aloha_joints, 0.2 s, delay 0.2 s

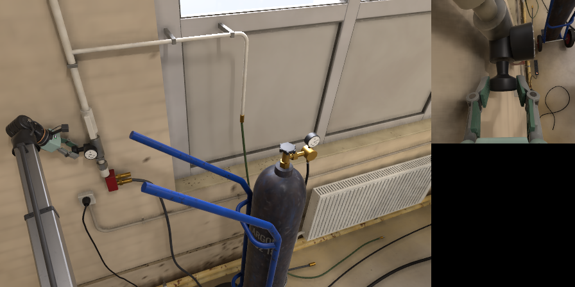R joints -10 112 242 234 -38 -100 -85, 960 23 1378, 24 -57 -79, -96 0 -29, 44. Torso joints 716. Base. Camera -173 -208 2151, 76 -27 -60, -33 -94 0
[-0.177, 1.955, 0.242, 0.234, -0.658, -1.738, -1.489, 0.45, 0.716, 0.000, 0.000, 0.000]

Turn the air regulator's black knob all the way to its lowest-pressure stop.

[-0.176, 1.955, 0.247, 0.239, -0.656, -1.783, -1.523, 0.31, 0.716, 0.000, 0.000, 0.000]
